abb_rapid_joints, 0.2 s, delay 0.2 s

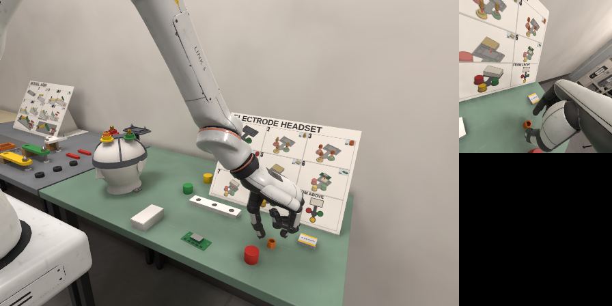R joints 32 27 126 -122 22 135, 503 -330 809, 2 -2 -100, 50 -86 2, 19, tips 21 38 177, 21 95 178, 9 61 105, -14 57 94, -30 55 85. Torso joints 531. Base. Camera -18 -454 1210, 84 41 -36, 45 -89 4
MoveAbsJ [32.0,27.4,126.2,-122.4,21.7,135.4], vmax, fine, tool0;
g_MoveTo 19.1;
Set_thumb [21.2,37.9,176.6];
Set_index [21.3,95.2,177.9];
Set_middle [9.0,61.4,105.1];
Set_ring [-13.9,56.8,93.7];
Set_little [-30.4,55.3,84.6];
Set_torso [530.6];
Set_base [0.0,0.0,0.0];

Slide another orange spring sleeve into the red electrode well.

MoveAbsJ [31.7,27.5,126.5,-123.2,22.3,136.2], vmax, fine, tool0;
g_MoveTo 18.9;
Set_thumb [20.7,38.2,176.6];
Set_index [21.0,94.6,177.8];
Set_middle [8.8,61.7,105.5];
Set_ring [-13.9,56.8,93.6];
Set_little [-30.3,55.4,84.2];
